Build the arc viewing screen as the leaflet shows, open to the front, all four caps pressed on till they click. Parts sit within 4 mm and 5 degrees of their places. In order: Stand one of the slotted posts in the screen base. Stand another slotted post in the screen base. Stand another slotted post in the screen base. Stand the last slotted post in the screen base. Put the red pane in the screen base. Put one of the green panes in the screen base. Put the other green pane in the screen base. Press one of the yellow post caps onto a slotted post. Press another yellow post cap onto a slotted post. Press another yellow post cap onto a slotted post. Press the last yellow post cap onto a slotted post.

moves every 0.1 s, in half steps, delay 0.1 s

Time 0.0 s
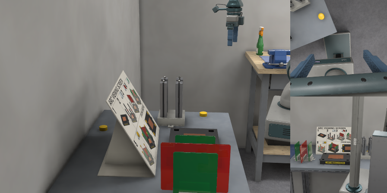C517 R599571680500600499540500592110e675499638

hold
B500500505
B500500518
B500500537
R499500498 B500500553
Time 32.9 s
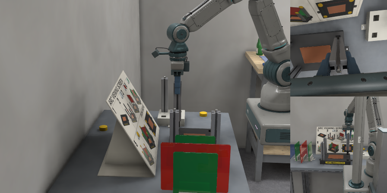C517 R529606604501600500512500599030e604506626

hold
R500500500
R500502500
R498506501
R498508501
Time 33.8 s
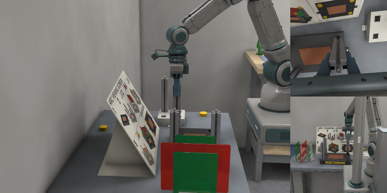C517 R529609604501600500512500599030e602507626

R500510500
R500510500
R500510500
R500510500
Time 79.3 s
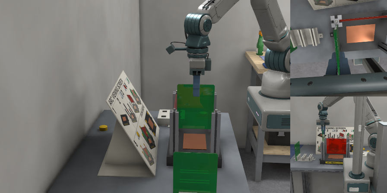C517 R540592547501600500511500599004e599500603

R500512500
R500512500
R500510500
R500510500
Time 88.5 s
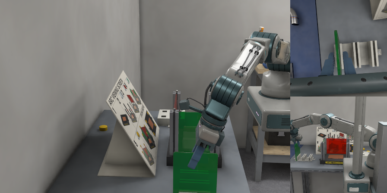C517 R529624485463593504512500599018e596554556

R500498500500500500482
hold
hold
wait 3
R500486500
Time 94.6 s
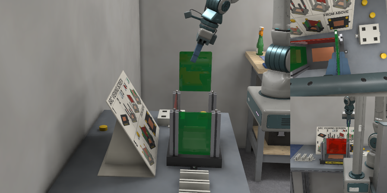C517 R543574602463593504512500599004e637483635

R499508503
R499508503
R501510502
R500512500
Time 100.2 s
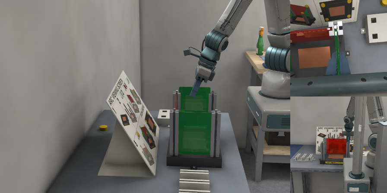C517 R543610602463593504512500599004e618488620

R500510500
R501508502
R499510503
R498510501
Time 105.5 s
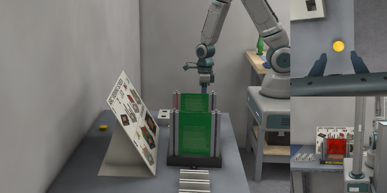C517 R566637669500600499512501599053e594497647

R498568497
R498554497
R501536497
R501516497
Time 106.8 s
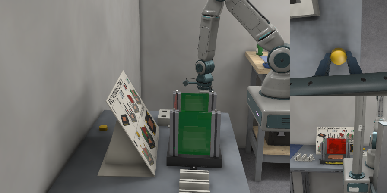C517 R566654669501600500512500599034e581509658

R500504500500500500490
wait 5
R501488502
R503470501
R503448501
R503432501
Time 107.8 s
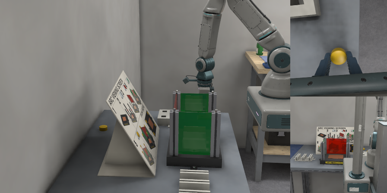C517 R566649669501600500512500599034e583506656

R501426497
R499426491e556458444
R496430483e556462446
R494436473e557468455
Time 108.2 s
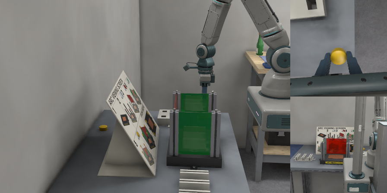C517 R566633668500600500512500599034e595496645

R496442462e558472461
R500446452
R499446448
R495444448
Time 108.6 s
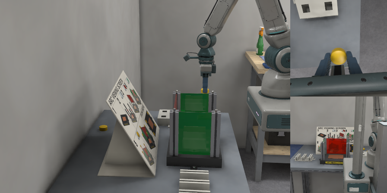C517 R566620659501600500512500599034e608489636

R494444451
R497448452
R499450451
R500450450
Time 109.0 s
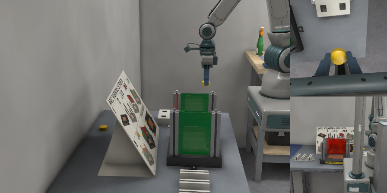C517 R565608648501600500512500599034e622485635

R501446447
R499444443
R496452443
R492462441
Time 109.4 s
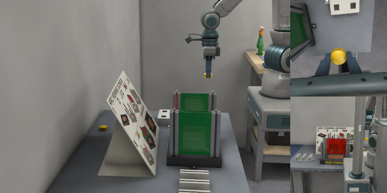C517 R565597636500600500512500599034e633484637

R493476435
R495488431
R498498427
R496500426
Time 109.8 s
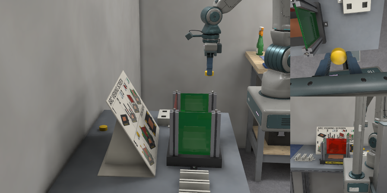C517 R564592622501600500512500599034e635484636

R493500428
R490500427
R491498429
R493496428
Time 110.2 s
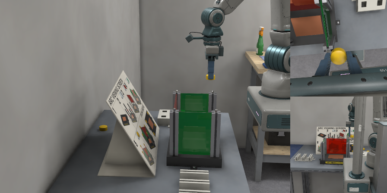C517 R562592606501600500512500599034e631484632

R496498426
R497502423
R496500421
R494498422
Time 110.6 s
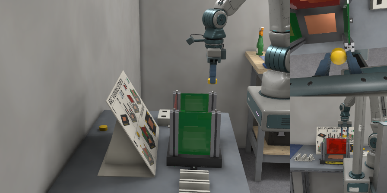C517 R561592589501600500512500599034e626485626

R494500425
R492502426
R492504426
R495502427
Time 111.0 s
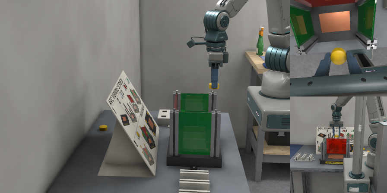C517 R560592573501600500512500599034e620487618

R493500428
R492498426e485516455
R491498425
R494500425
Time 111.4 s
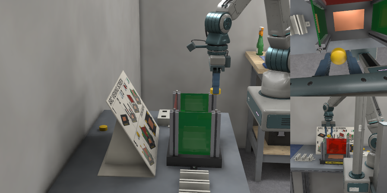C517 R558592556501600500512500599034e616491609

R493514442
R494530461
R497536481
R499530496
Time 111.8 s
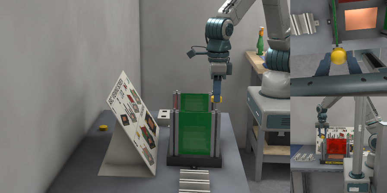C517 R557596545501600500512500599034e611496601

R501516502
R501504502
hold
hold
hold
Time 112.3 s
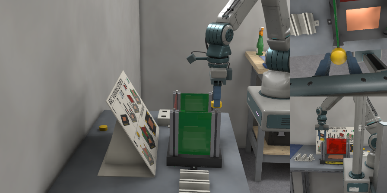C517 R557599545501600500512500599034e610497599

R500502500
R500504500
R500504500
R502504499
R502504499
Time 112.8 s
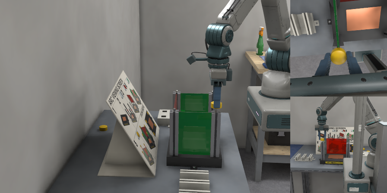C517 R557600545501600500512500599034e610497599

R500506500
R498506501
R498504501
R500504500
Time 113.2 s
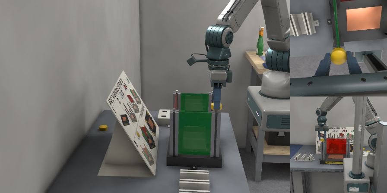C517 R557601545501600500512500599034e610497598

R501506502
R499506503
R498504501
R500504500
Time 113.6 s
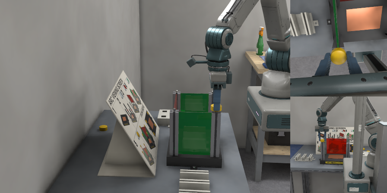C517 R557603545501600500512500599034e609497598

R500506500
R500506500
R499506498
R500506500
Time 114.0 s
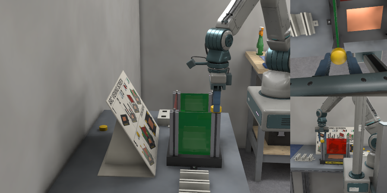C517 R557604545501600500512500599034e609498598

R500506500
R498504501
R498506501
hold
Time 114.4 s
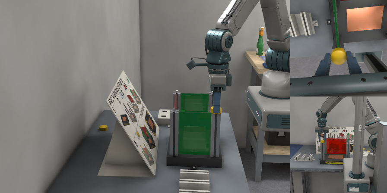C517 R557605545501600500512500599034e608498597

R500500500
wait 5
R500502500
R500506500
R500508500
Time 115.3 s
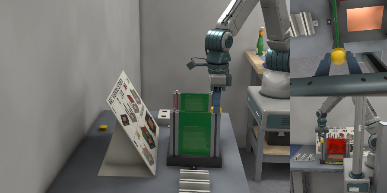C517 R557605545501600500512500599034e608498597

R500512500
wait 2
R500508500
R500504500
R500500500
R502496499
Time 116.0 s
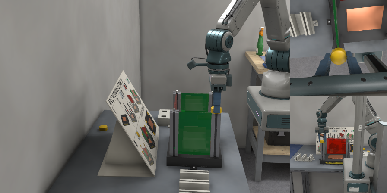C517 R557605545501600500512500599034e609498597

hold
hold
hold
R500500500
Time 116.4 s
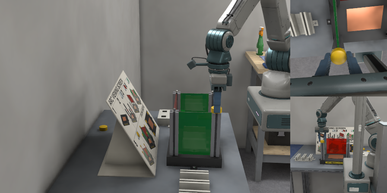C517 R557604545500600500512500599034e609498597

R500504500500500500522
hold
hold
hold
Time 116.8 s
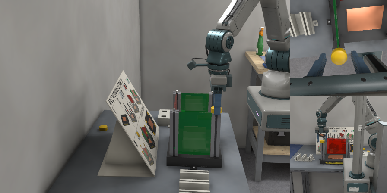C517 R557605545500600500512500599056e609498597

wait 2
R498484501
R498466504
R497452509
R494448516
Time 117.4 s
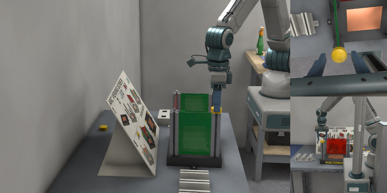C517 R557601545500600500512500599056e610497598

R482460534
R472480552
R468494564
R468500567
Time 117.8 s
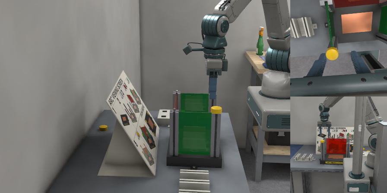C517 R553593552500600500512500599056e611494604

R465500571
R465502574
R465500574
R468500571
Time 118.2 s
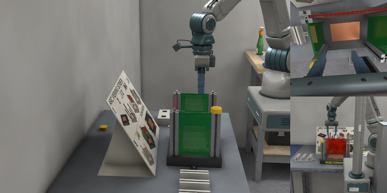C517 R546593567501600500512500599056e610493610

R469498573
R466498575
R465500574
R466504573
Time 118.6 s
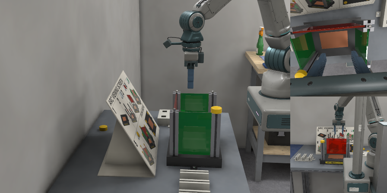C517 R538593583500600500512500599056e608492615

R465502571
R462500573
R462498573
R465500574
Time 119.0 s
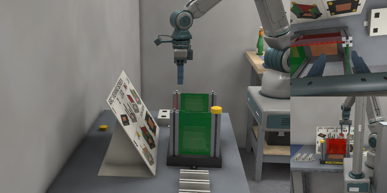C517 R530593599501600500512500599056e605492619

R466502573
R467504574
R466510573
R466520568
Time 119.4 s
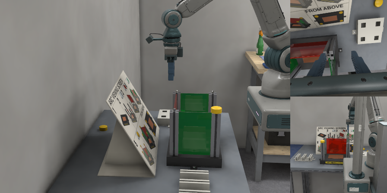C517 R523594615501600500512500599056e600494624

R467532563
R470542560
R471548558
R471548555
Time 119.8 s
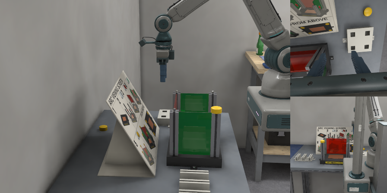C517 R516600629501600500512500599056e592498627

R471548555
R470546556
R471546558
R473548556e459534518
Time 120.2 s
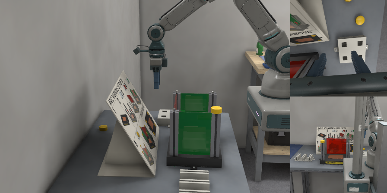C517 R509611641501600500512500599056e583504631

R474550555
R473550554
R471550555
R470550553
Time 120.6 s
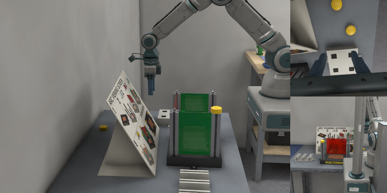C517 R503621653501600500512500599056e573512636

R472554545
R480558535
R490564521
R498572511
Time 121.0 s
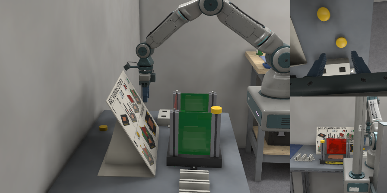C517 R498633663501600500512500599056e565522642

R499578503
R499576503
R501558502
R501538502
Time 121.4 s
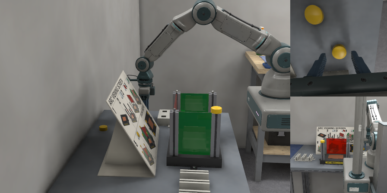C517 R497650665501600500512500599056e559532644

R500518500
hold
hold
R498498501500500500496
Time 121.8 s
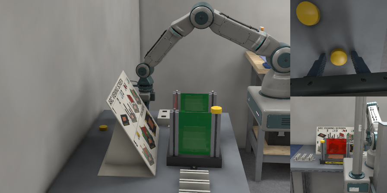C517 R497655665501600500512500599056e557535645

R498494501500500500490
R498494501
hold
hold
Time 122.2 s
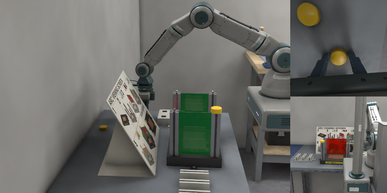C517 R497654665501600500512500599046e558534645

R500500500500500500460
R500500500500500500460
R500500500500500500490
R500500500500500500490
R500500500500500500490
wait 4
R503482501
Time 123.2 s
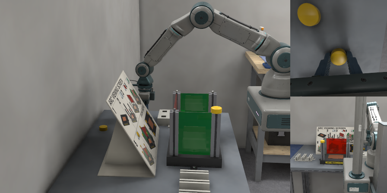C517 R497654665501600500512500599035e558534645

R504460502
R504440502
R502430499
R499426496
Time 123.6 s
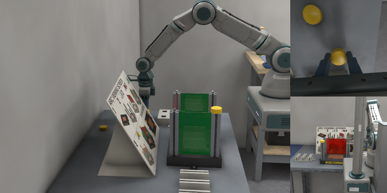C517 R498646665500600500512500599035e560529645

R503426491
R510432482
R516440470
R522446457
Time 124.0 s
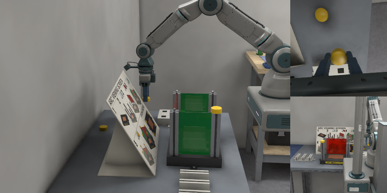C517 R498631663500600500512500599035e567520642

R526448452
R529448450
R530446451
R530446451
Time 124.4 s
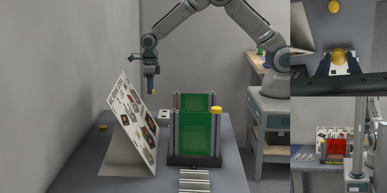C517 R504619653500600500512500599035e575510637

R531446453
R531446453
R531448453
R531448453
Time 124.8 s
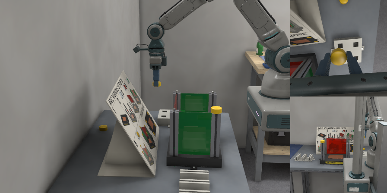C517 R510607643500600500512500599035e585502632

R528450455
R527456454
R522462447
R514474438
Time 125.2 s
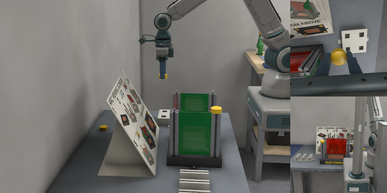C517 R517597633500600500512500599035e595496629

R508484432
R503492428
R501496425e501504468
R501498422
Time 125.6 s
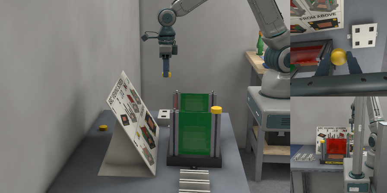C517 R519592618501600500512500599035e598495625

R502498420
R504496418
R506498419
R508500421
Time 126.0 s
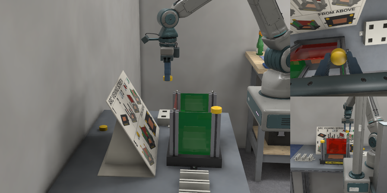C517 R520592601501600500512500599035e598496618

R504500423
R504502423
R505504425
R504504426
